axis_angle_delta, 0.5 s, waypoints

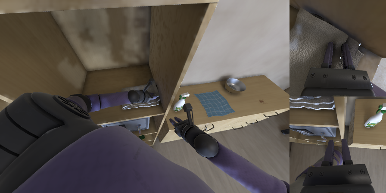R 297 26 1301, 43 61 -66, 82 -58 0, 17. L 394 201 1249, 75 -25 -62, -34 -94 -3, 20. Head 35 55. Camera 75 43 1748, 47 33 -82, 57 -82 0

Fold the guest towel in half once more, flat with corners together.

right position: 0.1 -0.1 0.0
left position: -0.2 -0.4 -0.1; rotation: -0.30 -0.84 -0.45 0.4; gripper: 0.9
